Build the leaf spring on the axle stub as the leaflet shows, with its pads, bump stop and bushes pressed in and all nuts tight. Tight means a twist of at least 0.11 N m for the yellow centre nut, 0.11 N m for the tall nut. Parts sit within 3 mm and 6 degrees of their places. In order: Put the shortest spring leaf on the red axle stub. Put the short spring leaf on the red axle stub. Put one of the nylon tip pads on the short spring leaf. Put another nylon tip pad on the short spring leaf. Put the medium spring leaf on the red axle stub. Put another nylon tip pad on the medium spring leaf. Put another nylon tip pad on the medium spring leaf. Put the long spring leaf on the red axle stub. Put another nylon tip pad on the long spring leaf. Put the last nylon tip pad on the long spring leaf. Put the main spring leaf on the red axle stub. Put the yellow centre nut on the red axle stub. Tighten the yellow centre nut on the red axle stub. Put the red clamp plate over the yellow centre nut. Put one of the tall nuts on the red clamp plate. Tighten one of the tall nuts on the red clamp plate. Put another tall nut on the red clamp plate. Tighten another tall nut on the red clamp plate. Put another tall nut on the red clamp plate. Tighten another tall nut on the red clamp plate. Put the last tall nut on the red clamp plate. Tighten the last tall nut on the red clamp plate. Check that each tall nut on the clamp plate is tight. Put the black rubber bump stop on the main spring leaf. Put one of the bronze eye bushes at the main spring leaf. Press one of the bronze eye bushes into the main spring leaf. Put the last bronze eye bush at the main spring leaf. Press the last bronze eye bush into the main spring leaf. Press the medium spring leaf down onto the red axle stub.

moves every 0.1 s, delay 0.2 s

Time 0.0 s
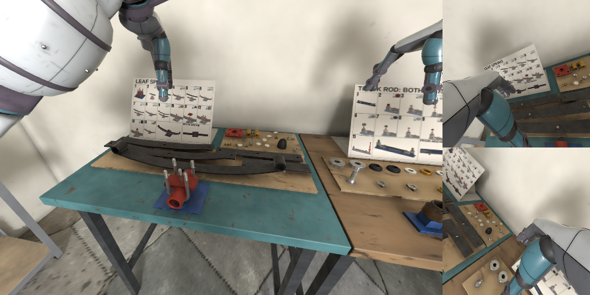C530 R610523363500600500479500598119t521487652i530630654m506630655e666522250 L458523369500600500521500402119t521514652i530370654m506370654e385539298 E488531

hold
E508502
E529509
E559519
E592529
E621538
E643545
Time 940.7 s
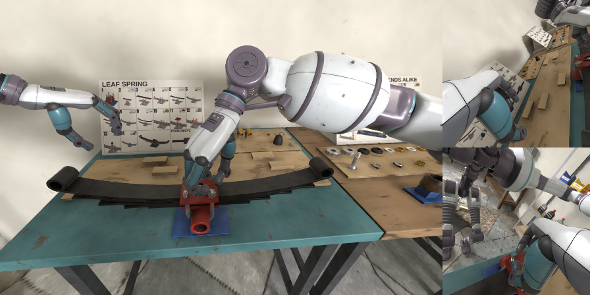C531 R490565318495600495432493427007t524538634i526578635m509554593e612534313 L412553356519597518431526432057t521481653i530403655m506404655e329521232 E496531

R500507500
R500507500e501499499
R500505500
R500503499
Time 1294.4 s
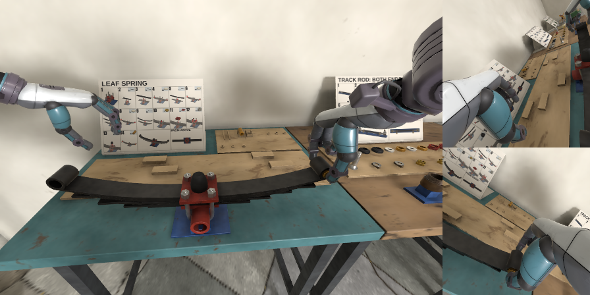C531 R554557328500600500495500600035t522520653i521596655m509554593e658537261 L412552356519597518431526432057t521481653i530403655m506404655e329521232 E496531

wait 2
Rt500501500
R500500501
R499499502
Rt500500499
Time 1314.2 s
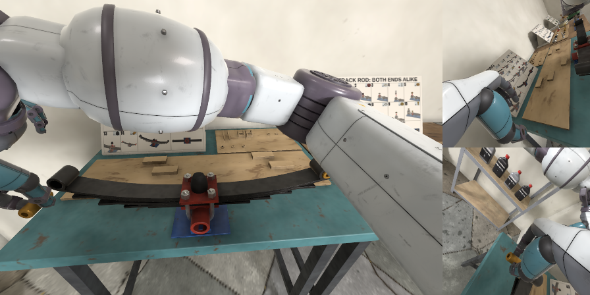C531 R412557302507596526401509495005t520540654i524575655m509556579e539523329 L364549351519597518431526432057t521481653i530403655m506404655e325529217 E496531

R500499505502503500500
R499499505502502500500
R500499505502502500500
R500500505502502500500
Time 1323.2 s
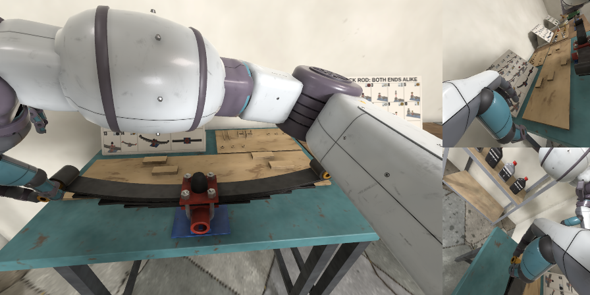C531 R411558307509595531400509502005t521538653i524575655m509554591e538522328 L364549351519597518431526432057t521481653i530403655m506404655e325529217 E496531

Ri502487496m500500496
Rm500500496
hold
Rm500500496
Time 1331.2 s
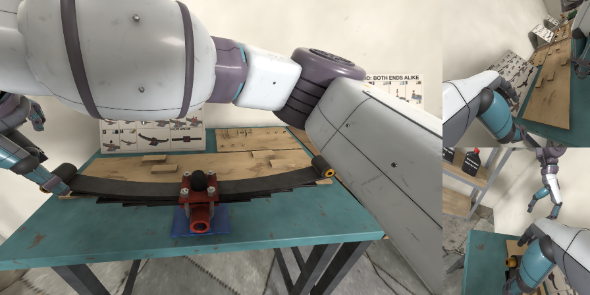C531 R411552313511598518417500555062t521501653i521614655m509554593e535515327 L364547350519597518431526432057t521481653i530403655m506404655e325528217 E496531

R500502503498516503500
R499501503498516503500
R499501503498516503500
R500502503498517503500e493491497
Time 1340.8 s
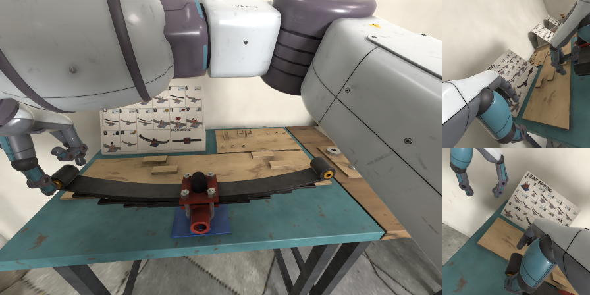C531 R411557323500600500495500600047t521512653i521604655m509554593e526497320 L364548351519597518431526432057t521481653i530403655m506404655e325529217 E496531

R500500502
hold
hold
hold
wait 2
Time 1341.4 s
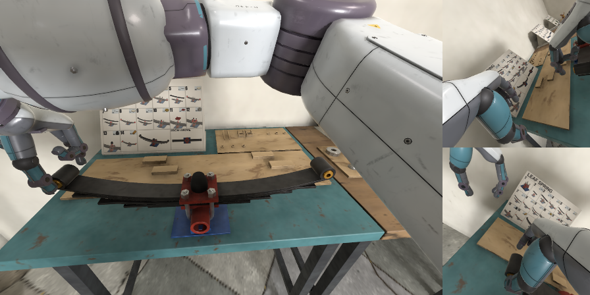C531 R411557323500600500495500600047t521512653i521604655m509554593e526497320 L364548351519597518431526432057t521481653i530403655m506404655e325529217 E496531

R500500501
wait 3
R500499499503500500500
R500497497507500500500e497488495
R500496495512500500500
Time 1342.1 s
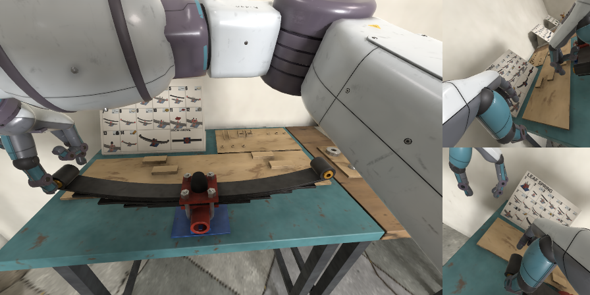C531 R411557323500600500495500600047t521512653i521604655m509554593e526497320 L364548351519597518431526432057t521481653i530403655m506404655e325529217 E496531

R501494494516500501500
R501495493519500501500
R500494494519500501500e488491492
R499495494519500501500e486500495
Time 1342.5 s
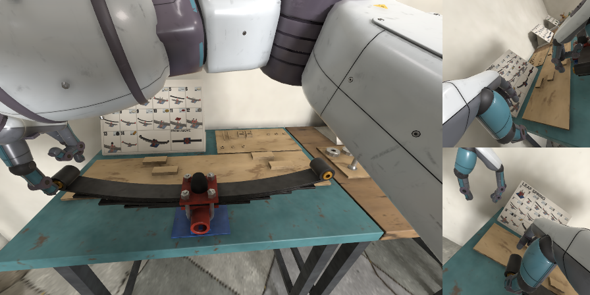C531 R411555323499598519495481598046t522512653i521604655m509554593e523491317 L364549351519596518431526432057t521481653i530403655m506404655e325529218 E496531

R499495494519500501500
R500494492519500501500e482499495
R500495491519500500500e482505497
R501498493516500500500
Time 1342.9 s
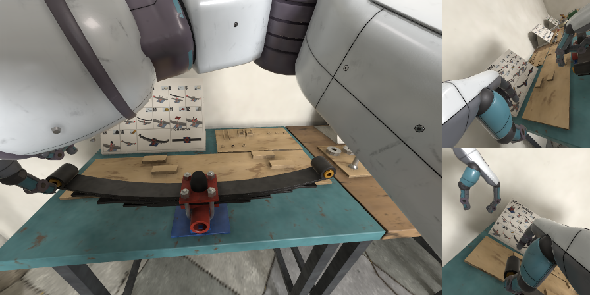C531 R411552321497591542496458591046t522512653i521604655m509554593e518488314 L364548350519597518431526432057t521481653i530403655m506404655e325529217 E496531

R501500495513500500500e487507498
R500498498510501501500e491509501
R500500499506501500500e493511503
R500500499503500500500
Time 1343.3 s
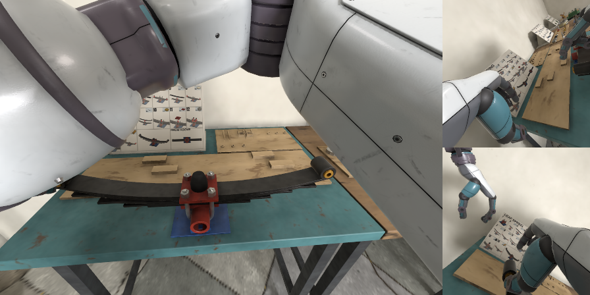C531 R411549319496578562496438578046t522512653i521604655m509554593e512490313 L364548351519596518431526432057t521481653i530403655m506404655e325529217 E496531

hold
hold
hold
R500500502
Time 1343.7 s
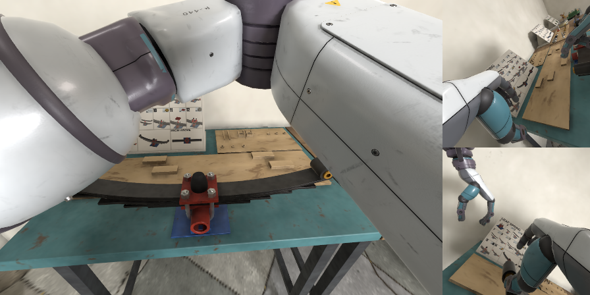C531 R411550319496575567496433574046t522512653i521604655m509554593e511493314 L364548351519597518431526432057t521481653i530403655m506404655e325529217 E496531

R500499504
R500499505
R500500504
hold
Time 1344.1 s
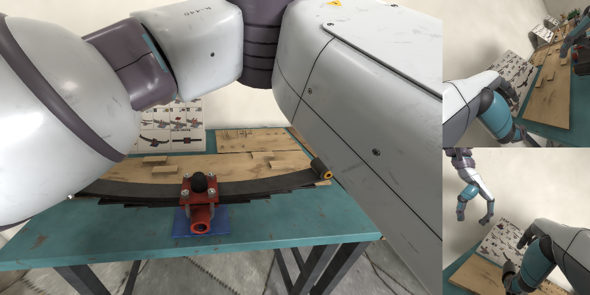C531 R411549320496575566496433574046t522512653i521604655m509554593e511493314 L364548351519597518431526432057t521481653i530403655m506404655e325529217 E496531

hold
hold
hold
R500500501
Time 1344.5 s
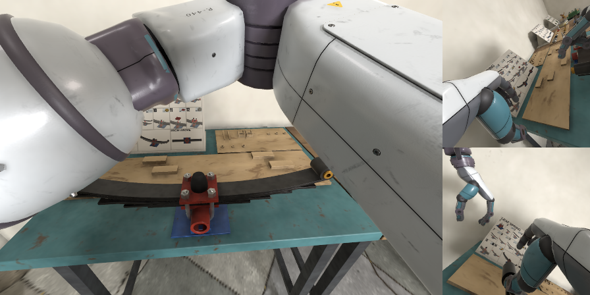C531 R411550320496575566496433575046t522512653i521604655m509554593e511493314 L364548351519597518431526432057t521481653i530403655m506404655e325529217 E496531

hold
R500501502e500505502
Re501509504
hold
hold
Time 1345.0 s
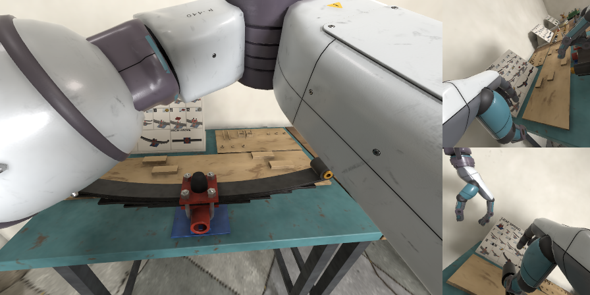C531 R411550321496575566496433574046t522512653i521604655m509554593e512494315 L364548351519596518431526432057t521481653i530403655m506404655e325529217 E496531

hold
hold
R501499501
hold
R500499501
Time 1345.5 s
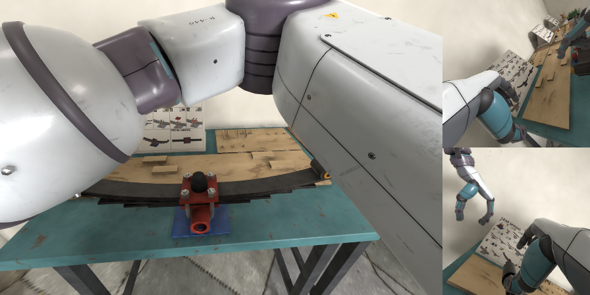C531 R411550321496575566496433575047t521511653i521604655m509554593e512495315 L364548351519596518431526432057t521481653i530403655m506404655e325529217 E496531

hold
Rt499502500
R500500501
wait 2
R501500498t500503500
R501499496e497496497
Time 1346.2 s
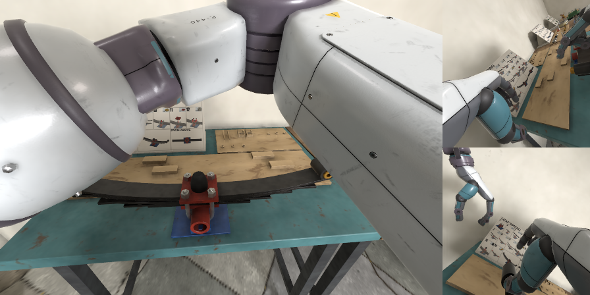C531 R411549321496575566496434575048t521510653i521604655m509554593e512495315 L364548351519597518431526432057t521481653i530403655m506404655e325529217 E496531

R501498493
R501497491499500499500t500499500e499492496
R501495493496498499500
R501491497493496499500
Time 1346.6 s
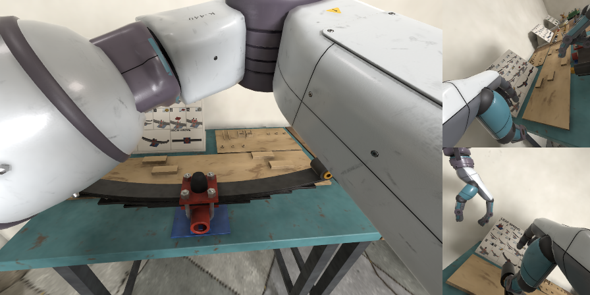C531 R411549320496575567496433574045t521513653i521604655m509554593e512494315 L364548351519597518431526432057t521481653i530403655m506404655e325529217 E496531

R502489500491495499500
R502489501490495499500e520498506
R500488500490495499500
R499489500491494499500
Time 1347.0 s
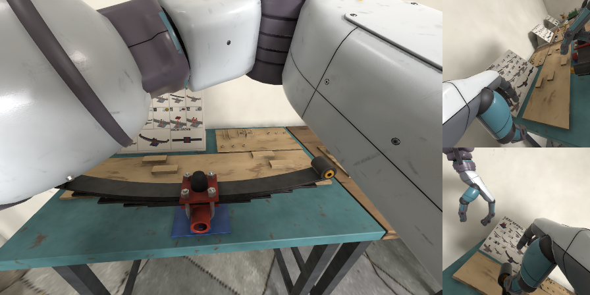C531 R412545317494580560492440580046t521512653i521604655m509554593e516492315 L364548350519596518431526432057t521481653i530403655m506404655e325529217 E496531

R499494501493492499500
R500497502495491499500
R501500502496491499500
R501500502496490499500e520503505
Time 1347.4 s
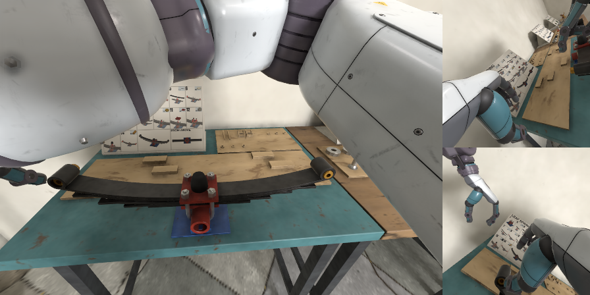C531 R412542317491587548483451585046t521512653i521604655m509554593e524493318 L364548351519596518431526432057t521481653i530403655m506404655e325529217 E496531

R500500503496490498500
R500499503496490498500
R501500503496490499500
R501500503496490499500
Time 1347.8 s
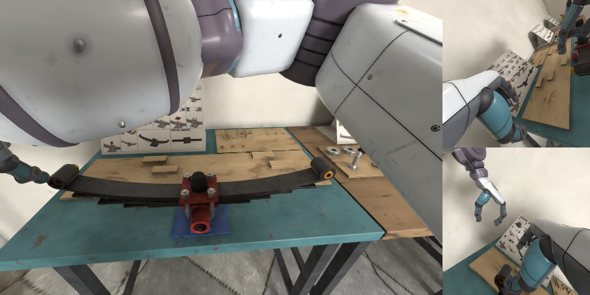C531 R411542318487590542470456585046t521512653i521604655m509554593e531494320 L364548351519596518431526432057t521481653i530403655m506404655e325529217 E496531

R501500503496490499500
R500500503496490499500e518506504
R500501503497490499500
R500501502497490499500
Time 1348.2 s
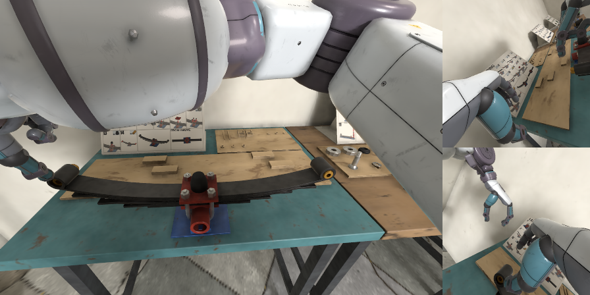C531 R411542318484592535457462582046t521512653i521604655m509554593e539498322 L364548351519596518431526432057t521481653i530403655m506404655e325529217 E496531

R500501502496490499500
R499501503495490499500
R500500503496490498500
R500500503496490498500
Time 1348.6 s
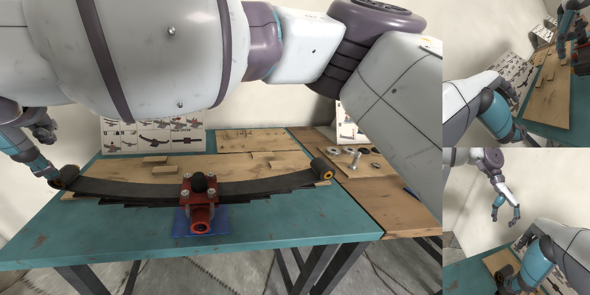C531 R411543319482594528445467576046t521512653i521604655m509554593e546501324 L364548351519596518431526432057t521481653i530403655m506404655e325529217 E496531

R500501502496490499500
R500501503496490499500e512508502
R500500504496490499500
R499500503496490499500
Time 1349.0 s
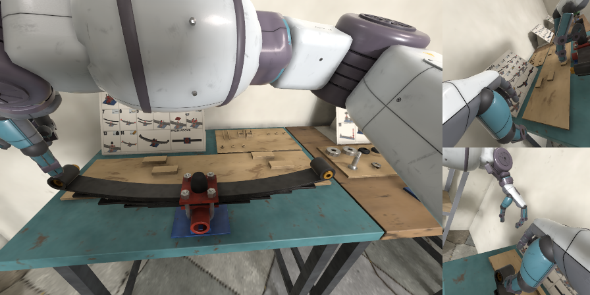C531 R411543320481596520433473569046t521512653i521604655m509554593e551505325 L364548351519596518431526432057t521481653i530403655m506404655e325529217 E496531

R500500503496490499500
R500501504496490498500
R500501504497490498500
R499501504498490498500
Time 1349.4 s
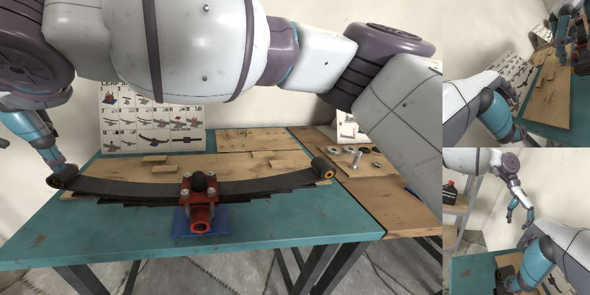C531 R411543321481597512423478560046t521512653i521604655m509554593e554508326 L364548351519596518431526432057t521481653i530403655m506404655e325529217 E496531

R499501505498490498500e503505501
R499501505498490498500
R500501504499490498500
R500501504499490499500
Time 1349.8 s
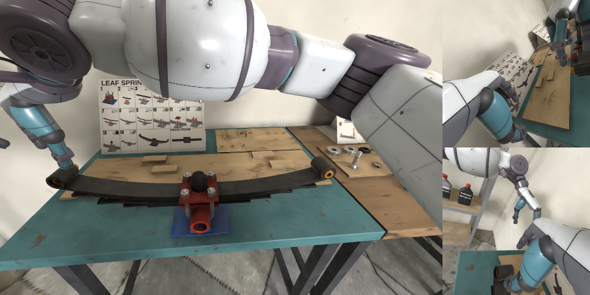C531 R411543322483598506414482549046t521512653i521604655m509554593e556511326 L364548351519597518431526432057t521481653i530403655m506404655e325529217 E496531

R500501505498490498500
R499501505498490498500
R498501504498489498500
R498501505498489498500
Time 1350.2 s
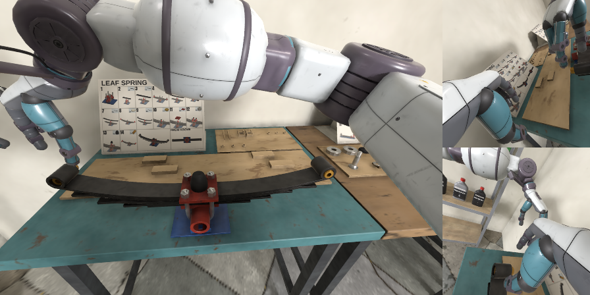C531 R411544324485599501408486536046t521512653i521604655m509554593e556514327 L364548351519597518431526432057t521481653i530403655m506404655e325529217 E496531

R499501505498490498500e495506501
R500501505498490498500
R500500504499490498500
R499503504498490498500
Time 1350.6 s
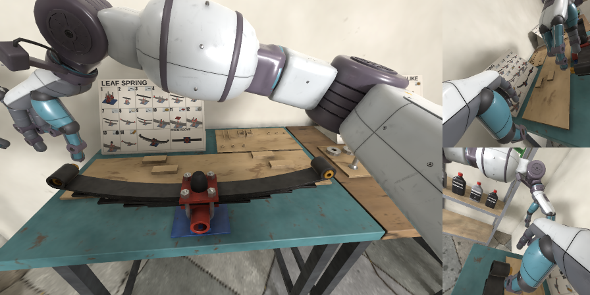C531 R410545326488599497403489521046t521512653i521604655m509554593e554519328 L364548351519597518431526432057t521481653i530403655m506404655e325529217 E496531

R498501506498490498500
R499502506498490498500
R499504504499491498500
R500506503499492498500
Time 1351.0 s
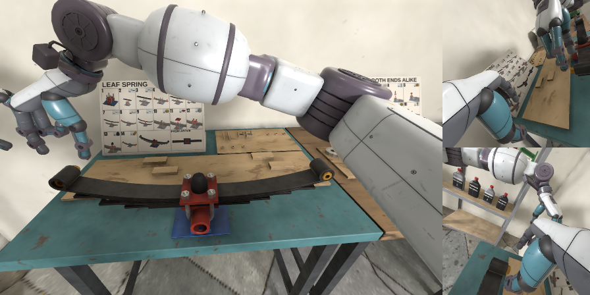C531 R410546328492599493401492506046t521512653i521604655m509554593e550524329 L364549351519597518431526432057t521481653i530403655m506404655e325530217 E496531

R500511501
R500515500500498499500
R500513499
R500508499
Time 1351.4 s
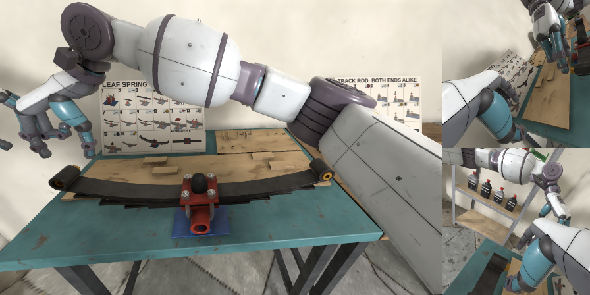C531 R410549329495599491400495496046t521512653i521604655m509554593e547528330 L364549351519597518431526432057t521481653i530403655m506404655e325530217 E496531

hold
hold
hold
hold
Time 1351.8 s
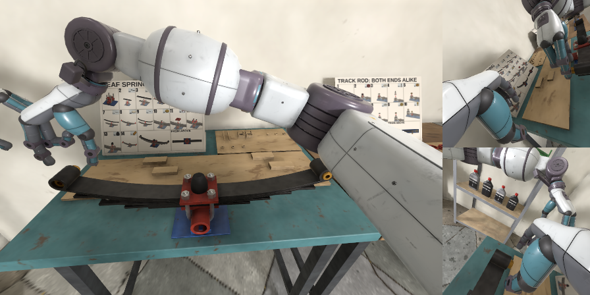C531 R410553329496599491400495495046t521512653i521604655m509554593e547530330 L364549351519597518431526432057t521481653i530403655m506404655e325530217 E496531

R501501500t500502500i500499500
R501502500t500505500i500496500
R500504500t500509500i500493500
R499506500t500511500i500490500
R499507500t500511500i501489500
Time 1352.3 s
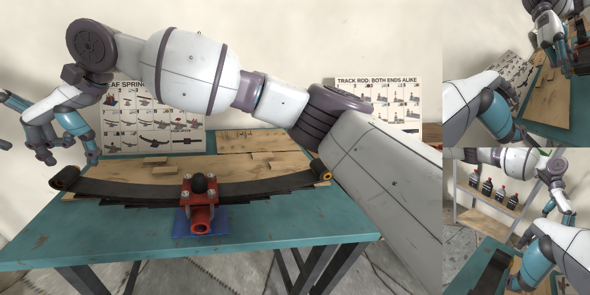C531 R410553329495599491400495495042t521515653i521601655m509554593e548530330 L364549351519597518431526432057t521481653i530403655m506404655e325530217 E496531

R500506500t500510500i501489500
R501506500t500508500i500494500
R501505500t500502500i500495500
R500504500t500503500
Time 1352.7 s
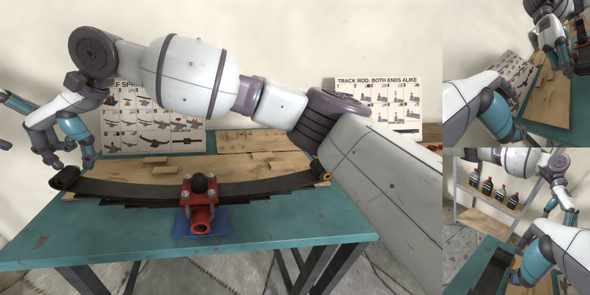C531 R410556329496599491400495495023t521527653i522588655m509554593e548532330 L364549351519597518431526432057t521481653i530403655m506404655e325530217 E496531

R500503500t500503499i501493499m500500499
Rt500501500i500499500m499500500
R500501500t500501500m499500500
Rm500500501
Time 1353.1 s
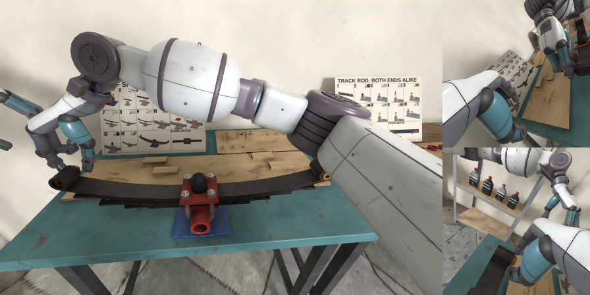C531 R411558329496599491400495495016t521532653i523583655m509554593e548533330 L364549351519597518431526432057t521481653i530403655m506404655e325529217 E496531

Ri500501500
hold
R500500499500502500500
R501499499500503500500
R501499499
hold
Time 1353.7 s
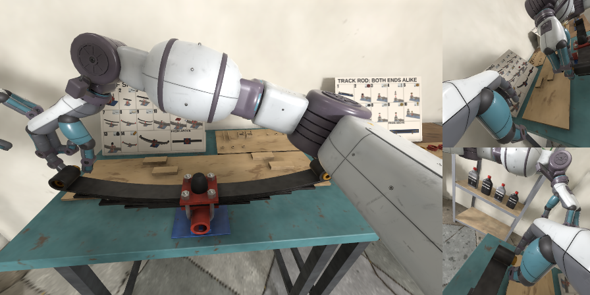C531 R411558329495599491400495497017t521532653i523585655m509554593e548533330 L364549351519597518431526432057t521481653i530403655m506404655e325530217 E496531

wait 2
Rt500503500i500496500
Rt500505500i501494500
hold
Rt500504500i501494500
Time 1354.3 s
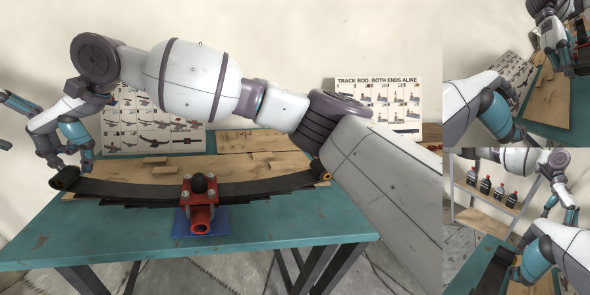C531 R411558328495599491400495498016t521532653i523584655m509554593e549533330 L364549351519597518431526432057t521481653i530403655m506404655e325529217 E496531

Rt500504500i500494500
Rt500504500
Rt500505500i499498499
Rt500506500
